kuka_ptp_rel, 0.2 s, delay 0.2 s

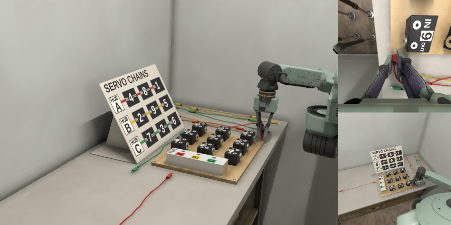R joints 101 105 -54 139 -53 100 -44, 453 -107 47, 0 0 -100, 100 0 0, 9. Torso joints 528. Base. Camera 175 1448 604, 38 -87 -30, -91 -41 3

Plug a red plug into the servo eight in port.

PTP_REL {A1 -1.03, A2 -1.81, A3 0.37, A4 -0.22, A5 -0.70, A6 1.84, A7 0.81}
GRIP(7.5)
SET_torso({t1 2.0})
